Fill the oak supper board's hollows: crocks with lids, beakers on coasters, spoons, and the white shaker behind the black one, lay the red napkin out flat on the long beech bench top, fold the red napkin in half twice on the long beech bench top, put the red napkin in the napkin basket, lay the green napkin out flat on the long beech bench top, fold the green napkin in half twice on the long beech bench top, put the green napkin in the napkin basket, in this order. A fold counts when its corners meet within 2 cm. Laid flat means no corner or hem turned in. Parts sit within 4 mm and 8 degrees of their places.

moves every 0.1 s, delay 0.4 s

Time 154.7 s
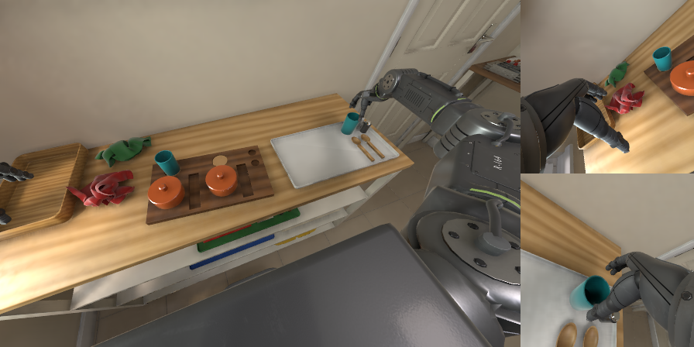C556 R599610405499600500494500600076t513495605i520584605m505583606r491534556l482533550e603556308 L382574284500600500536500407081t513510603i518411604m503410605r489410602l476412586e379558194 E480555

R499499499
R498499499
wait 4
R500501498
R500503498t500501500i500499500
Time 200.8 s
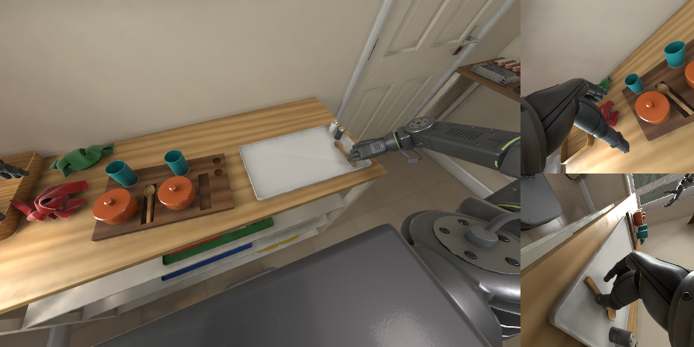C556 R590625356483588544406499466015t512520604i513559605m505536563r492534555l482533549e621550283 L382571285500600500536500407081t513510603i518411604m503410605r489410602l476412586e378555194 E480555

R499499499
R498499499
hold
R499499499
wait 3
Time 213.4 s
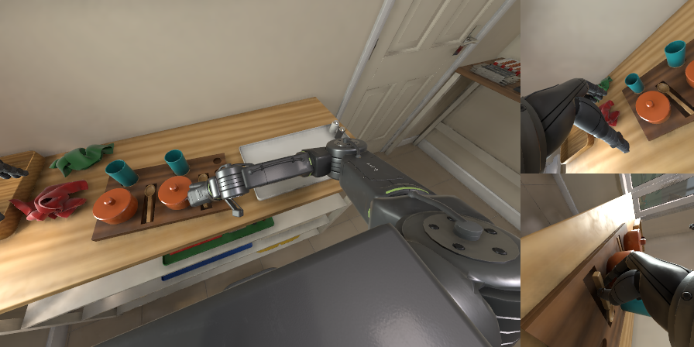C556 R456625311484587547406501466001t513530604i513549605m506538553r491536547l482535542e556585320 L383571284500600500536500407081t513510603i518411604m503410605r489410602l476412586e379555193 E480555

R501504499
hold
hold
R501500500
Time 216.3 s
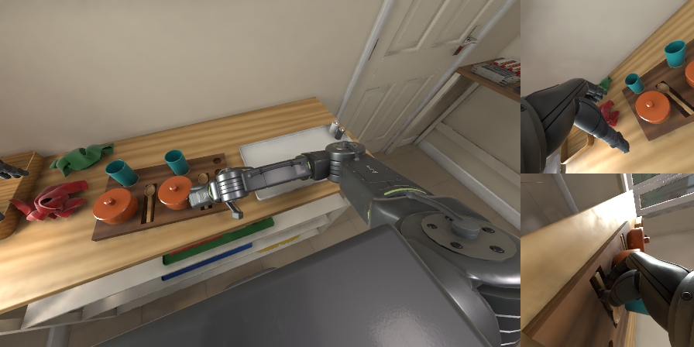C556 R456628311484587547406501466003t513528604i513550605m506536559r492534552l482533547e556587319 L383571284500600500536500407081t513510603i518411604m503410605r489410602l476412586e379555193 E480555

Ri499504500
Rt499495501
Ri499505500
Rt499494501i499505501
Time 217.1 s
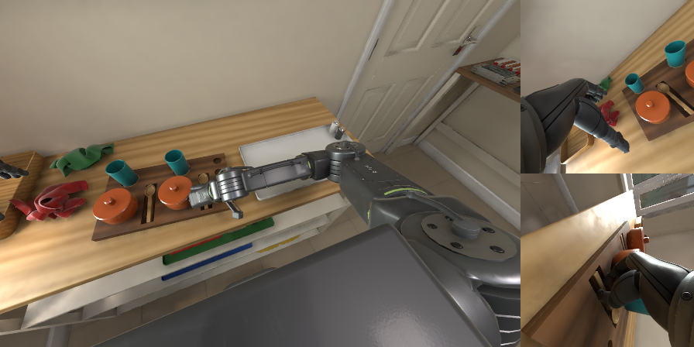C556 R456628311484587547406501466004t514527603i513552603m506536560r492534553l482533548e556587319 L383571284500600500536500407081t513510603i518411604m503410605r489410602l476412586e379555193 E480555

R502486500t498490502i499508502
R503485500t499493501i499506501
R503484499t500499500i500501500m500500501r500500501l500500501
R503484499t501502500i500499500
R503486500m499500501r500500502l500500502
R502490500m499500501
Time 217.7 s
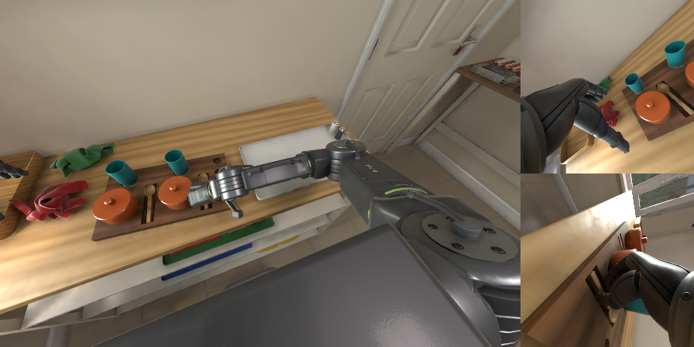C556 R456625311484587547406501466016t512519604i513559605m506536560r492534553l482533548e556585320 L383571284500600500536500407081t513510603i518411604m503410605r489410602l476412586e379555194 E480555

R502494499
hold
hold
hold
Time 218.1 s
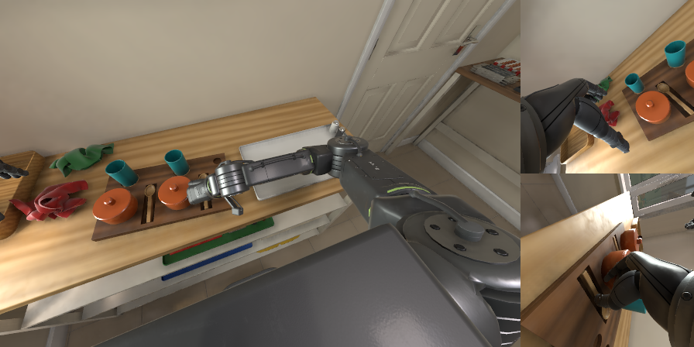C556 R457621311484587547406501466015t513520604i513559605m505536561r492534555l482533550e557583321 L383571284500600500536500407081t513510603i518411604m503410605r489410602l476412586e379555193 E480555

R506497503499502500500t500499500i500501500e504494502
R512493508498505500500t500498500i500502500
R521489514496509500500m500500501
R529485519493513500500t500497500i500502500
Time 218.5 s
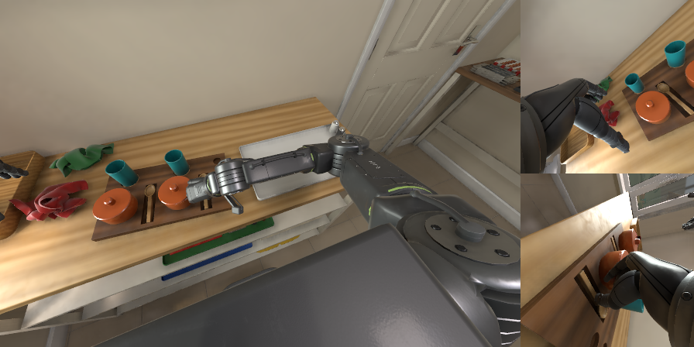C556 R457620311484587547406501466015t513520604i513559605m505536562r492534555l482533550e557583321 L383571284500600500536500407081t513510603i518411604m503410605r489410602l476412586e379555193 E480555

R538481524491517499500i500502500
R545478528490520499500t500498500i500502500
R549478530490522499500t500498500i500502500
R549481530490523500500t500498500
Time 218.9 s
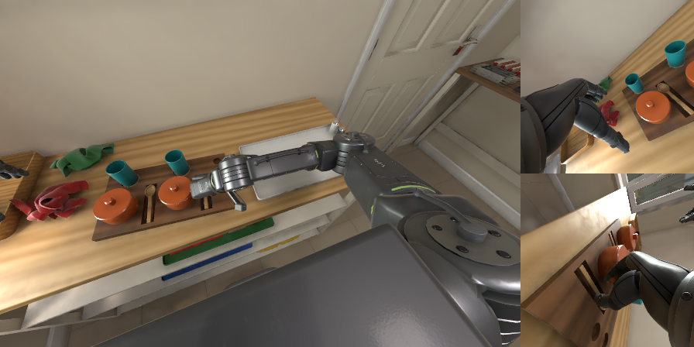C556 R462617314488589545404500474018t513518605i513561605m505536562r492534555l482533550e561580322 L383571284500600500536500407081t513510603i518411604m503410605r489410602l476412586e379555193 E480555

R547485529491524502500
R544489527493524503500t500498500i500501500
R543492526494525504500t500499500
R543495526495525504500t500499500i500501500
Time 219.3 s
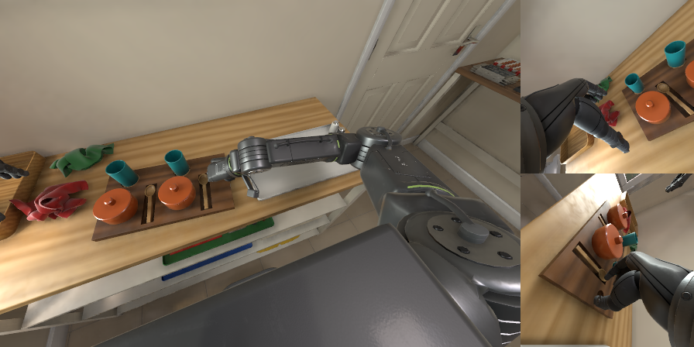C556 R476611323497593536400499496022t513516604i513563605m505536563r492534555l482533550e574576321 L383571284500600500536500407081t513510603i518411604m503410605r489410602l476412586e379555193 E480555

R543497526495525504500
R543498526495525504500t500499500i499501500e531488484
R542497526495525504500
R542496527495525504500t500499500i500501500
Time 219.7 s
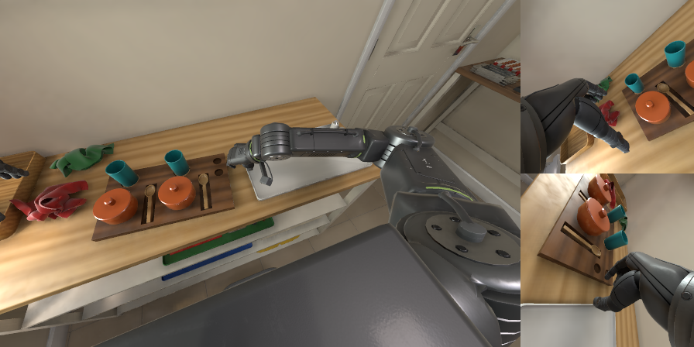C556 R489608332502596529403496522023t512514604i513564605m505536563r492534555l482533550e586573317 L383571284500600500536500407081t513510603i518411604m503410605r489410602l476412586e379555193 E480555

R541495527495525504500t500499500i500501500
R542496527495525504500t500498500i500501500
R542497526495525504500i500501500
R543498526495525504500i500501500
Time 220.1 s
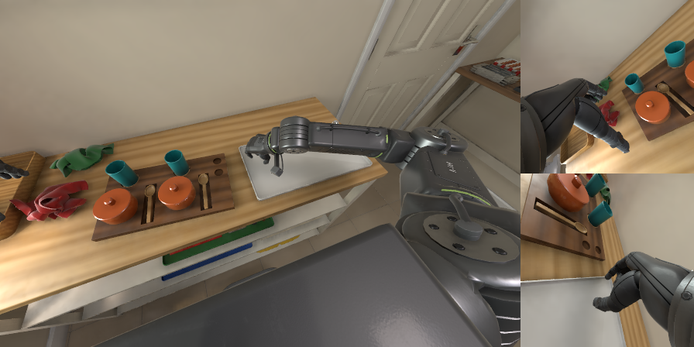C556 R502608341505597522412494548025t512514604i512565605m505536563r492534555l482533550e595569312 L382571284500600500536500407081t513510603i518411604m503410605r489410602l476412586e379555193 E480555

R543497527495525504500i500501500
R544497527495525504500i500501500
R544496527495525504500i500501500
R544496527495525504500t500499500i500501500
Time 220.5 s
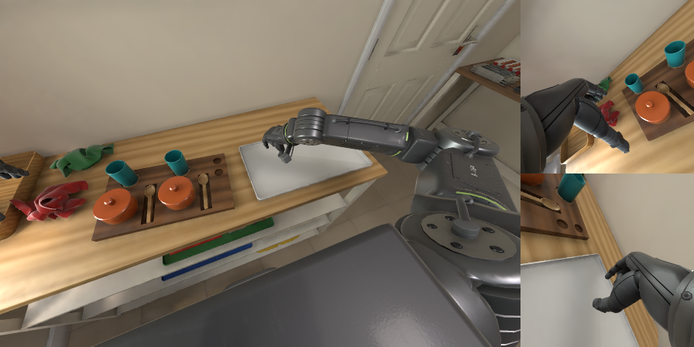C556 R515607349506599515429494570027t512512604i512566605m505536563r492534555l482533550e602566307 L382571284500600500536500407081t513510603i518411604m503410605r489410602l476412586e379555193 E480555

R543496526496525504500i500501500
R542497525496525504500t500498500i500501500
R543499524496525504500
R543499523496525504500
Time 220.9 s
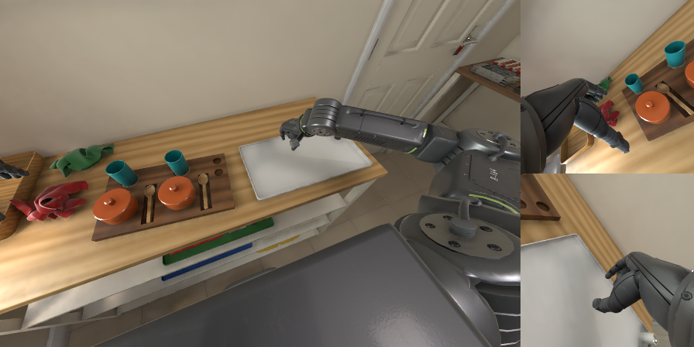C556 R528606358504600507450496587028t512512604i512567605m505536563r492534555l482533550e607562303 L382571284500600500536500407081t513510603i518411604m503410605r489410602l476412586e379555193 E480555

R544499523497525503500
R544500522499526501500
R544500522500526500500
R544501522500526500500
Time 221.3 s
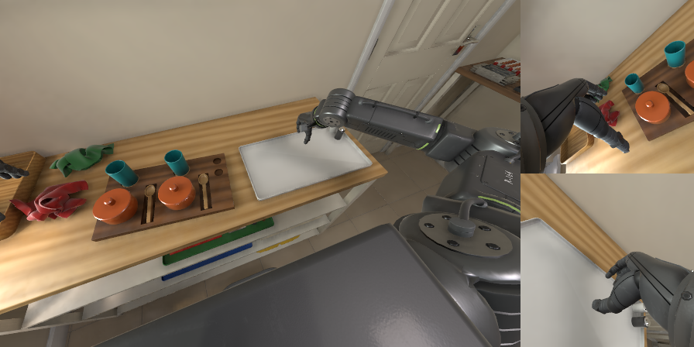C556 R541605366501600502475499597030t512510604i512568605m505536563r492534555l482533550e610560300 L382571284500600500536500407081t513510603i518411604m503410605r489410602l476412586e379555193 E480555

R544501522500526500500
R544502522500526500500e498498503
R544502521500526499500
R544502521501526499500
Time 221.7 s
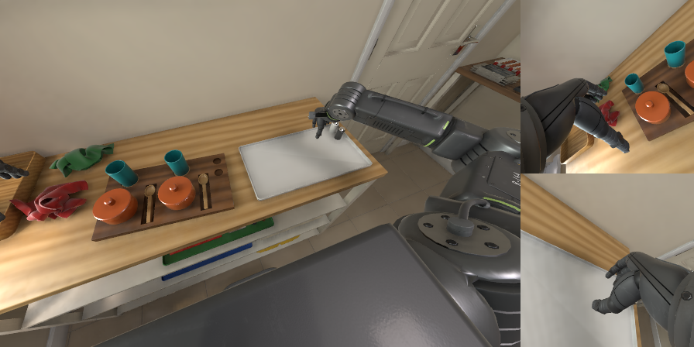C556 R554606374499600500503500600030t512510604i512568605m505536563r492534555l482533550e611559299 L382571284500600500536500407081t513510603i518411604m503410605r489410602l476412586e379555193 E480555

R543504521501526499500
R542507521501525499500
R539513521500519499500
R535518519500512499500
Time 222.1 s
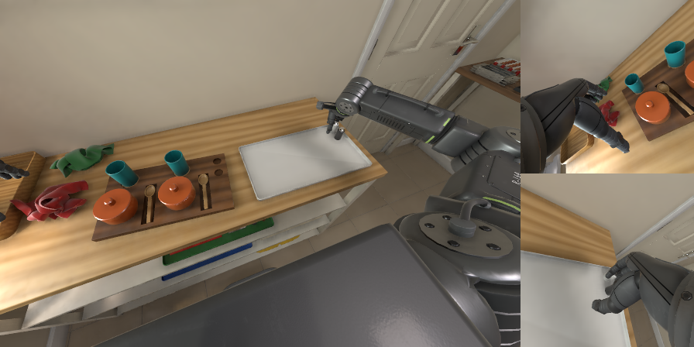C556 R568607381499600500531501595030t512510604i512568605m505536563r492534555l482533550e610559300 L382572284500600500536500407081t513510603i518411604m503410605r489410602l476412586e379556193 E480555

R527519516
R520517511501503500500
R512512506
hold
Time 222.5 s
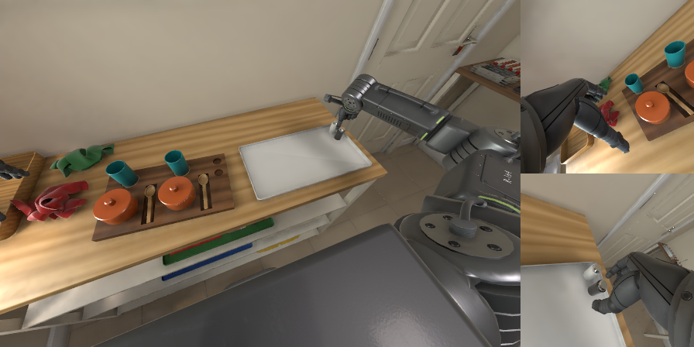C556 R580610388499600500551501586030t512510604i512568605m505536563r492534555l482533550e608561302 L382572284500600500536500407081t513510603i518411604m503410605r489410602l476412586e379556193 E480555

hold
hold
hold
hold
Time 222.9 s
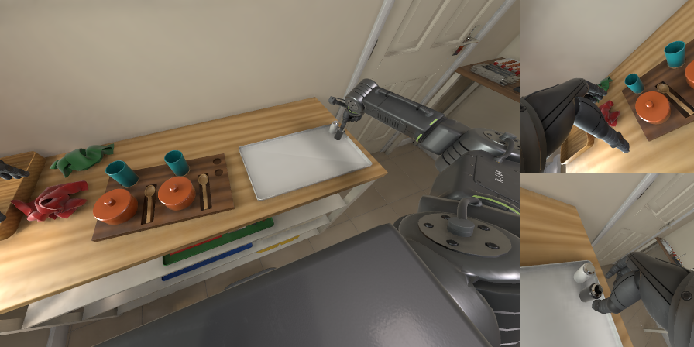C556 R585615391499600500553500585030t512510604i512568605m505536563r492534555l482533550e607563303 L382572284500600500536500407081t513510603i518411604m503410605r489410602l476412586e379556193 E480555

hold
R499499499
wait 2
R499502499
R498505498
R498510498500500499500
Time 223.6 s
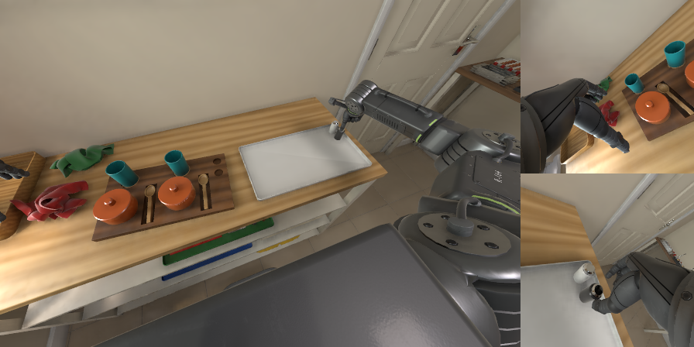C556 R585615391499600500553500585030t512510604i512568605m505536563r492534555l482533550e607563303 L382572284500600500536500407081t513510603i518411604m503410605r489410602l476412586e379556193 E480555

R498513498
R499515498
R500515498
R500513499
R500510499
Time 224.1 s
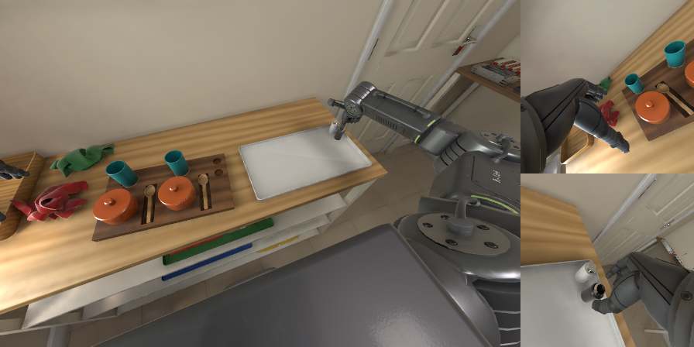C556 R584617391500600500553500585030t512510604i512568605m505536563r492534555l482533550e606564303 L382572284500600500536500407081t513510603i518411604m503410605r489410602l476412586e379556193 E480555

hold
R500503499
hold
hold
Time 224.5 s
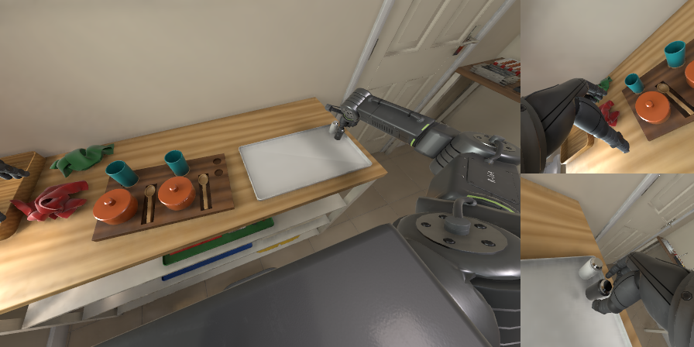C556 R584622391500600500553500585030t512510604i512568605m505536563r492534555l482533550e606565303 L382572284500600500536500407081t513510603i518411604m503410605r489410602l476412586e379556193 E480555

hold
Rt500503500i500497500
Rt500505500i500495500
Rt500505500i500495500
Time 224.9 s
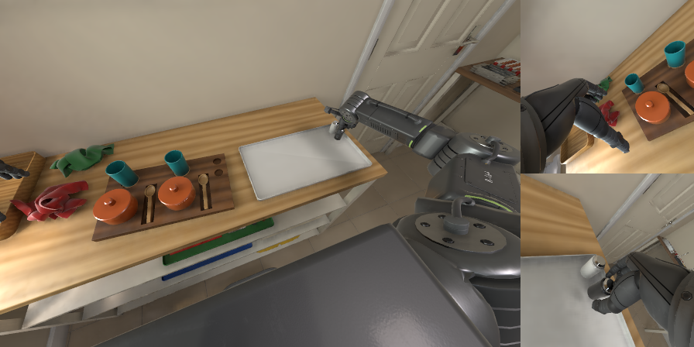C556 R584623391500600500553500585030t512510604i512568605m505536563r492534555l482533550e606566303 L382572284500600500536500407081t513510603i518411604m503410605r489410602l476412586e379556193 E480555

Rt500505500i500495500
Rt500504500i500495500
Rt500504500i500495500
Rt500504500i500494500
Rt500504500i500494500
Rt500502500i500499500
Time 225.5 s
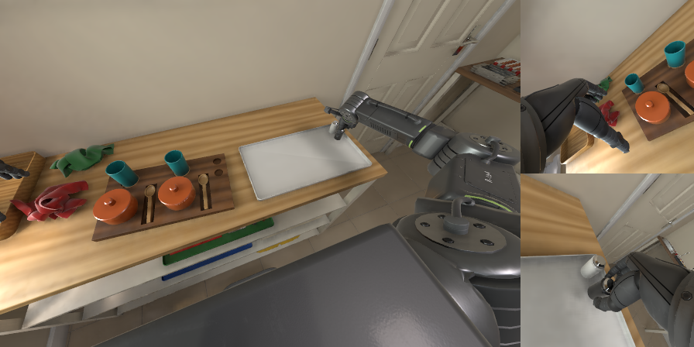C556 R584623391500600500553500585021t512516605i513562605m505536563r492534555l482533550e606566303 L382572284500600500536500407081t513510603i518411604m503410605r489410602l476412586e379556193 E480555

Rt501505499i501494498m500500499
Rt501510498i501489497m500500498r500500498l500500498
Rt501514497i502486496m500500497l501500498
Rr500500497
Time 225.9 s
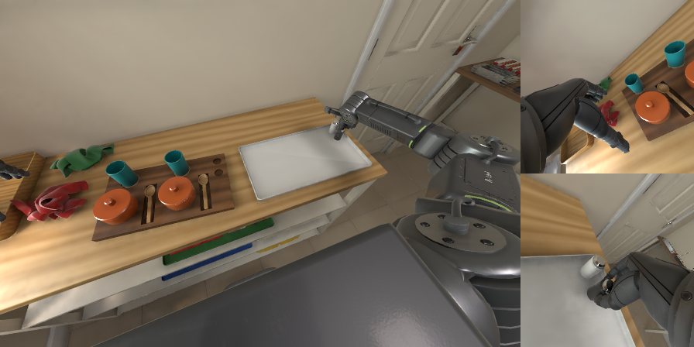C556 R584623391500600500553500585016t512519605i512558606m505536563r492534555l482533550e606566303 L382572284500600500536500407081t513510603i518411604m503410605r489410602l476412586e379556193 E480555

Rt501515496i502486496m500500497l501500498
Rr500500498
Rm500500497r500500498l500500498
hold
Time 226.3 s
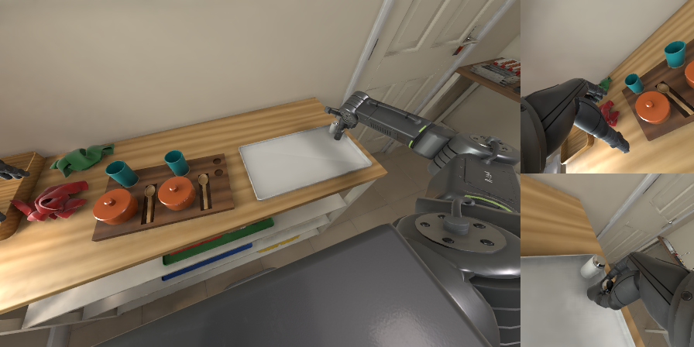C556 R584623391500600500553500585014t512520605i513557605m505536560r492534553l483533548e606566303 L382572284500600500536500407081t513510603i518411604m503410605r489410602l476412586e379556193 E480555

Rt501514497m500500497r500500498l500500498
hold
Rm500500498r500500498l500500498
hold
R500498499
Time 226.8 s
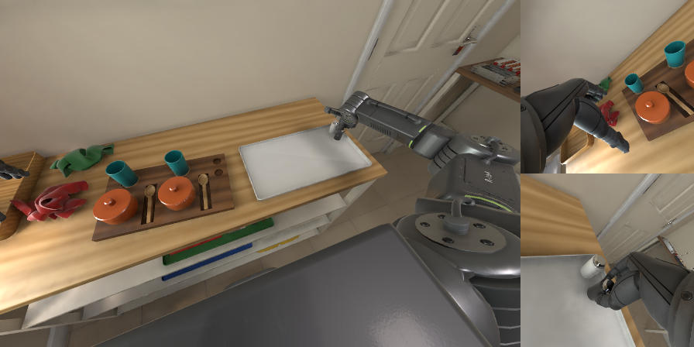C556 R584623391500600500553500585014t512520604i513557605m505536555r492534550l482533545e606566303 L382572284500600500536500407081t513510603i518411604m503410605r489410602l476412586e379556193 E480555

R500495499m500501499r500501499l500501499
R500490498
R497484495
R491480491
R482476485r499501499l500501500
R472475479
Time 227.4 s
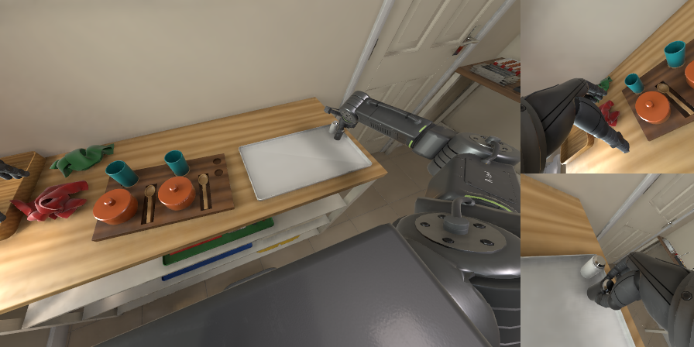C556 R584622391500600500553500585015t512520605i513557605m505537553r492534548l482534543e606565303 L382572284500600500536500407081t513510603i518411604m503410605r489410602l476412586e379556193 E480555

R460478476499499500500
R451483475499498500500e496495507
R444490476499496500500e492486513
R441494477500496501500e488475519
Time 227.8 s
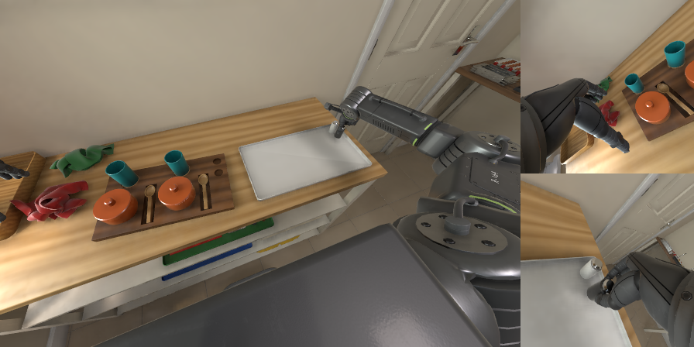C556 R581617388500600501553499585015t512520605i513557605m505537553r492535547l482535543e607563302 L382572284500600500536500407081t513510603i518411604m503410605r489410602l476412586e379556193 E480555

R441497477500496501500e484468523
R442498476499496501500e479465526
R443499476499496500500e474465528
R444499476e468465528 Le500499499
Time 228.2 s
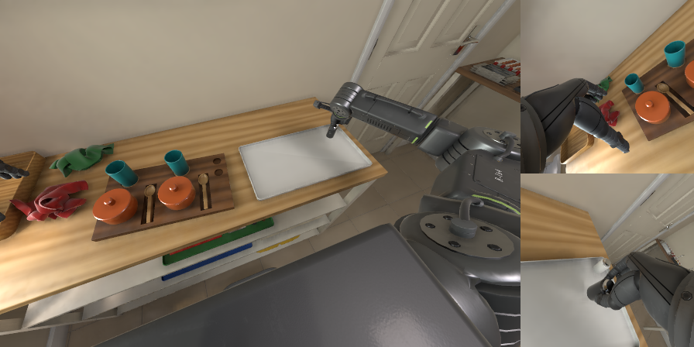C556 R566611381500600500551499586015t512520605i513557605m505537553r491535547l482535543e606560305 L382571284500600500536500407081t513510603i518411604m503410605r489410602l476412586e379555193 E480555

R444499476499497500500e463467528
R444499477500496500500e459469527
R444499477500496500500e455472526
R444499478500496500500e452475524
